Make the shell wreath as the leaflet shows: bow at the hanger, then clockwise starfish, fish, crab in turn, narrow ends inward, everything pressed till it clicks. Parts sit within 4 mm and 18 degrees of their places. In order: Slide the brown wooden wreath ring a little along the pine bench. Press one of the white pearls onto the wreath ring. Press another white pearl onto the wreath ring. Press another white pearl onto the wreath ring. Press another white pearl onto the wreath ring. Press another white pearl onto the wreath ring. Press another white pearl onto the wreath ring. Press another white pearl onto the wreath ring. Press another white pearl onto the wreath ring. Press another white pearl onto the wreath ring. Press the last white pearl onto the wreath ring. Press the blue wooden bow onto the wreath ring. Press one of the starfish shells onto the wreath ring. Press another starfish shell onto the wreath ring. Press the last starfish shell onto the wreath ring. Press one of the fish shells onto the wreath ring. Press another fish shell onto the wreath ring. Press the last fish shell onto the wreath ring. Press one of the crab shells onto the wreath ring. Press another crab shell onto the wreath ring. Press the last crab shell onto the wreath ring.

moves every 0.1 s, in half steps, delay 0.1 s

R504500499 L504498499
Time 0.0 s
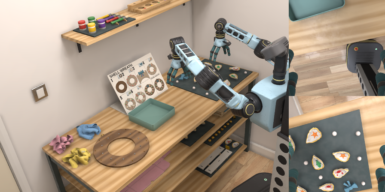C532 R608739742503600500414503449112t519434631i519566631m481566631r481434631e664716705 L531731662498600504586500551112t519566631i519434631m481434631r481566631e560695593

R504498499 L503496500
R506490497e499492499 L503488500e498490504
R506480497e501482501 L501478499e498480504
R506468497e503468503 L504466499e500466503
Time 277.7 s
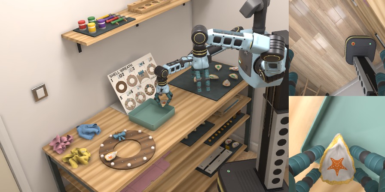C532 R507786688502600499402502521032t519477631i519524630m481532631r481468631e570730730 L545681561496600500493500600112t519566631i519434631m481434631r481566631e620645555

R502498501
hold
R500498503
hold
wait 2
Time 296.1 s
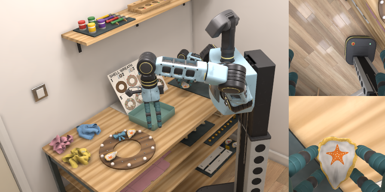C532 R544783733504600499403504478047t519470631i519532631m481525630r481476630e609741700 L492681507496600500494500600112t519566631i519434631m481434631r481566631e566645501

R394500411499480502500e434480560
R396498410498480503500e426478558
R401496406498480503500e416482551
R405496404498482503500
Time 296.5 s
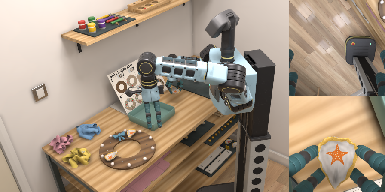C532 R524783716504600500406504465046t519470631i519532631m481525630r481476630e594737712 L492681507496600500494500600112t519566631i519434631m481434631r481566631e566645501

R409496400499482502500
R413496398499480502500
R418496391499480502500
R421498387498480503500
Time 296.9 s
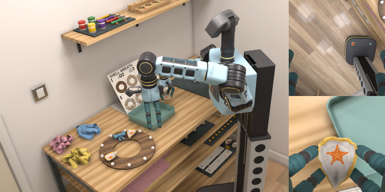C532 R508783699505600501411504455046t519470631i519532631m481525630r481476630e577736716 L492681507496600500494500600112t519566631i519434631m481434631r481566631e566645501

R426498380498480503500
R430498379498480503500e396522464
R436498378498480503500e399524451
R439500378498480503500
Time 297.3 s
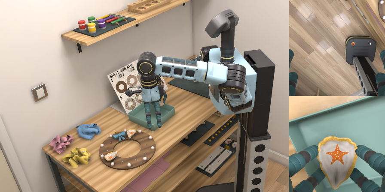C532 R496783680504600501416504445047t519470631i519532631m481525630r481476630e559740711 L492681507496600500494500600112t519566631i519434631m481434631r481566631e566645501

R443498376499480502500e407522434
R448496375499480502500e408512432
R453494373499480502500e413508426
R458494370499482502500
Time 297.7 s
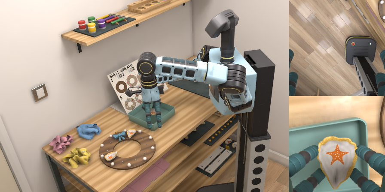C532 R486783659504600501423504436047t519470631i519532631m481525630r481476630e543743699 L492681507496600500494500600112t519566631i519434631m481434631r481566631e566645501

R463496366499482502500
R467496364498480503500
R470498361498480503500
R472500361499480502500
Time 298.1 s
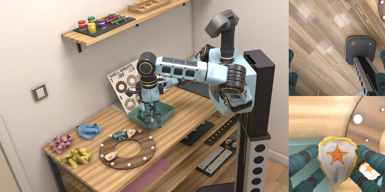C532 R480783637504600501431504428046t519470631i519532631m481525630r481476630e532744683 L492681507496600500494500600112t519566631i519434631m481434631r481566631e566645501

R477504359499480502500
R480510361499480502500
R483522367498480503500
R490534374499480502500
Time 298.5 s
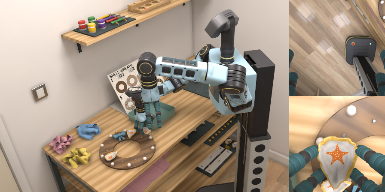C532 R475784613504600502440504420046t519470631i519532631m481525630r481476630e524741664 L492681507496600500494500600112t519566631i519434631m481434631r481566631e567645501

R494548398498482503500
R498556432498484503500
R499550466498488503500
R500532490
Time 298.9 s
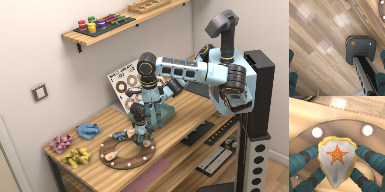C532 R474791598504600502447504415046t519470631i519532631m481525630r481476630e523739653 L492681507496600500494500600112t519566631i519434631m481434631r481566631e567645501

hold
hold
hold
hold
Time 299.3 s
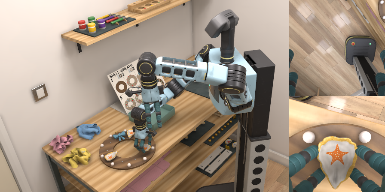C532 R474795596503600501450503414046t519470631i519532631m481525630r481476630e523740652 L492681507496600500494500600112t519566631i519434631m481434631r481566631e567645501

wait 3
R503498502
hold
R503498502
hold
hold
R502500504t499511499i501482496m501490498r501509498
R499504504t499516496i500474492m500482494r500517494
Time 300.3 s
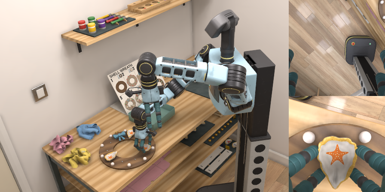C532 R474795596503600501450502414046t519470631i519532631m481525630r481476630e523740652 L492681507496600500494500600112t519566631i519434631m481434631r481566631e566645501

R498508506
R499512504
R500512503
R502512501
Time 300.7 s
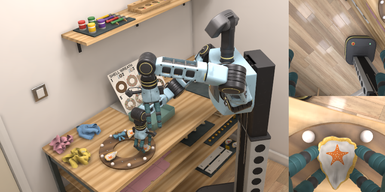C532 R473797597503600501450503414045t518470631i519532631m481524630r481477630e524740652 L492681507496600500494500600112t519566631i519434631m481434631r481566631e566645501

R502512501
R500514503
R502514501
R502512501
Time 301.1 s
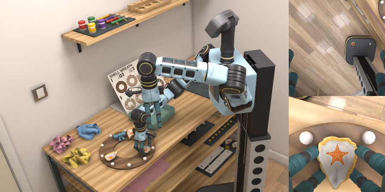C532 R473799597503600501450503414045t518470631i519532631m481524630r481477630e524740651 L492681507496600500494500600112t519566631i519434631m481434631r481566631e567645501

R503510502
R503510502
R503508502
R503508502
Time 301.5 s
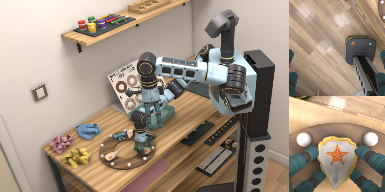C532 R473801597503600501450503414045t518470631i519532631m481524630r481477630e524740651 L492681507496600500494500600112t519566631i519434631m481434631r481566631e566645501

R503508502
hold
R502498501
hold
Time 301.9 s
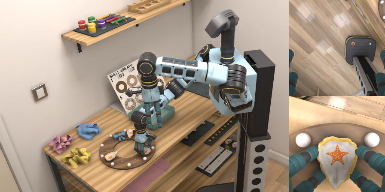C532 R473802597503600501450502414045t518471630i519532631m481524630r481477630e524740650 L492681507496600500494500600112t519566631i519434631m481434631r481566631e566645501

hold
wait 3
R503498502t500513497i500478494m500485495r500513496
R505496504t500506499i500491499m500494499r500506499
Rt500499500i500501500m500501500r500499500
